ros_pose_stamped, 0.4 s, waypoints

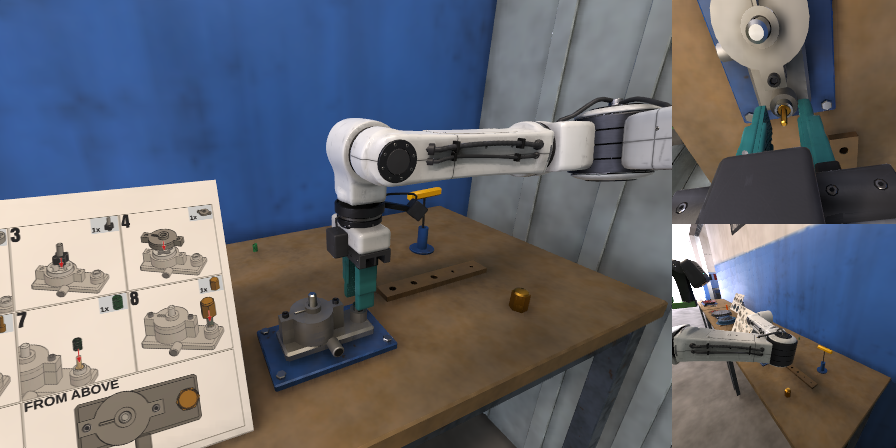R 759 198 72, -1 0 -100, 100 10 -1, 28. Base. Camera 356 364 364, 88 -29 -37, -31 -95 -2
pose: {position: {x: 0.7592, y: 0.1978, z: 0.0723}, orientation: {x: -0.672, y: -0.740, z: 0.003, w: 0.003}}
gripper: {position: 0.0276}
base: {forward: 0.0000, left: 0.0000, turn_left: 0.000}

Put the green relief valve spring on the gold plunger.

pose: {position: {x: 0.7642, y: 0.1977, z: 0.1279}, orientation: {x: -0.672, y: -0.740, z: 0.002, w: 0.002}}
gripper: {position: 0.0277}
